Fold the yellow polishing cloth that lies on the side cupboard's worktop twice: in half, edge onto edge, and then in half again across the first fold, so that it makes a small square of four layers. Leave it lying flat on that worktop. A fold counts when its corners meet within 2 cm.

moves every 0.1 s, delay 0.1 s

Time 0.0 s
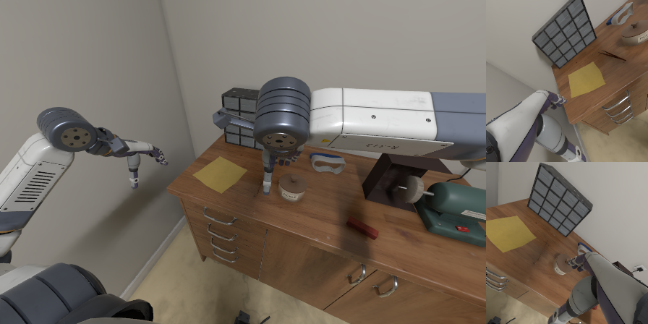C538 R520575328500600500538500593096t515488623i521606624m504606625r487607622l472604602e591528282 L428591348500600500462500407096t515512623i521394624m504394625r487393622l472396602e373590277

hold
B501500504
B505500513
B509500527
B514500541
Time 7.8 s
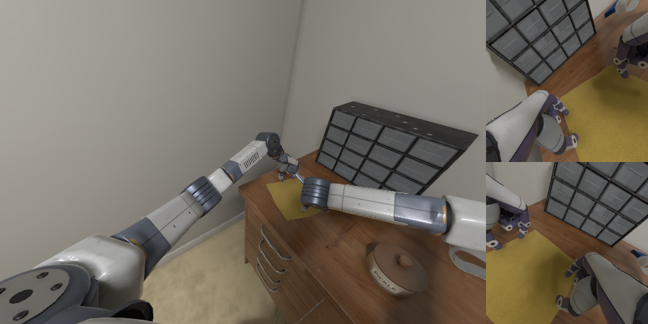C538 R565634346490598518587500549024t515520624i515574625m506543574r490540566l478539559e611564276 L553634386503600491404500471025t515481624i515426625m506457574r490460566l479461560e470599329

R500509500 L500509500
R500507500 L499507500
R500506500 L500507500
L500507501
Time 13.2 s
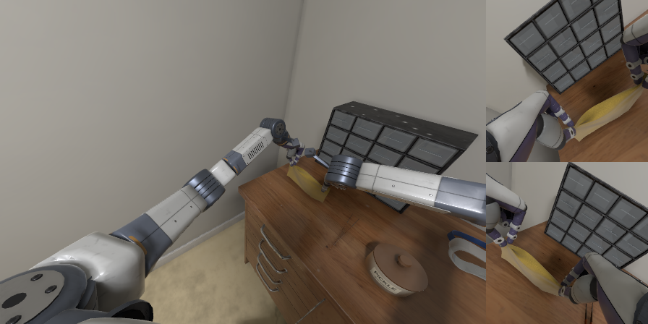C538 R578616355495598521576490565000t514535626i517548625m507545562r490543556l478542551e617554269 L559616391514599497413511452000t515469624i518455623m506455563r490457556l478458551e472593331

R472510485504500493500 L472511485504500494500
R468515483504500493500 L468515482504501493500
R467520481504500492500 L467520481504501492500
R467523481505500492500 L467522481504500492500
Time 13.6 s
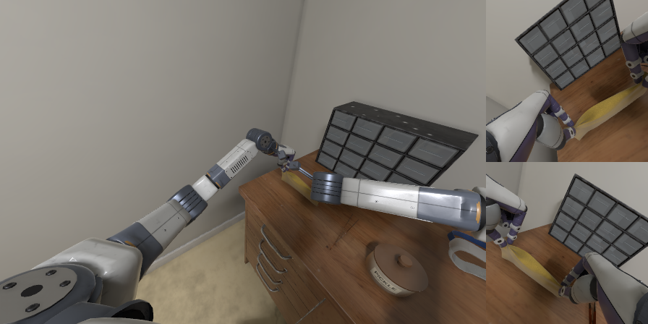C538 R569620350504597526573479565000t514535626i517548625m507545562r490543556l478542551e614555273 L548620386522597503415521453000t515469624i518455623m506455563r490457556l478458551e459606327

R466524481505500492500 L467524481504500492500e453529475
R467525482504500492500e467509525 L467525481504500492500i506528482
R469523483504500493500e463503525 L470524483504500492500
R473521485503500493500 L473522485503500493500
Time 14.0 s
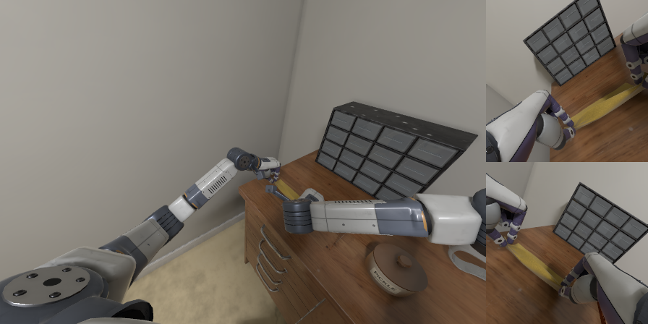C538 R556630342515594532570467563000t514535626i517548625m507545562r490543556l478542551e603561282 L536630378533594509418533454000t515469624i518455624m506455563r490457556l478458551e440618318

R480516488502500495500 L480517488502501495500
R486512491502500496500 L486512491502501497500
R493507495 L493506496
L497503499
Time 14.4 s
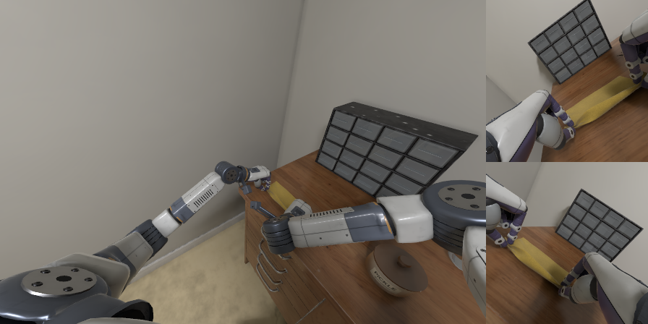C538 R548636338521591535568460562000t514535626i517548625m507545562r490543556l478542551e593564289 L528636374539591512420540456000t515469624i518455624m506455563r490457556l478458551e429624309

hold
hold
hold
R500499500t502519494i502488495m500499501r499500501l500499501 L500499500t504471489i505524486m500500501l500500501
R499498500t501504497i500503500m500499505r499500503l501498502 L499498499t502487496i501504497m500501505r500502504
